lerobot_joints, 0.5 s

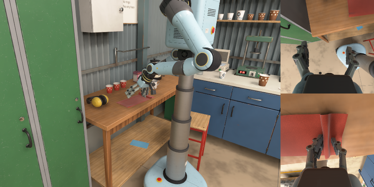R joints 19 -8 43 -9 -61 15, 430 -156 811, 2 0 -100, -14 -99 0, 25. L joints -52 16 131 0 -45 0, 207 292 1009, 56 2 -83, -22 -96 -18, 104. Torso joints 720. Camera -463 1165 1449, 54 -76 -36, -81 -59 2
{"right_j1.pos": 19.3, "right_j2.pos": -8.2, "right_j3.pos": 42.7, "right_j4.pos": -9.0, "right_j5.pos": -61.4, "right_j6.pos": 15.1, "right_grip.pos": 24, "left_j1.pos": -51.8, "left_j2.pos": 16.1, "left_j3.pos": 130.5, "left_j4.pos": -0.3, "left_j5.pos": -44.9, "left_j6.pos": -0.2, "left_grip.pos": 100, "t1.pos": 720.4}

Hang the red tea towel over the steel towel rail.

{"right_j1.pos": 20.1, "right_j2.pos": -8.6, "right_j3.pos": 40.9, "right_j4.pos": -9.3, "right_j5.pos": -60.9, "right_j6.pos": 15.6, "right_grip.pos": 6, "left_j1.pos": -51.7, "left_j2.pos": 16.2, "left_j3.pos": 130.5, "left_j4.pos": -0.2, "left_j5.pos": -45.0, "left_j6.pos": -0.2, "left_grip.pos": 100, "t1.pos": 720.2}
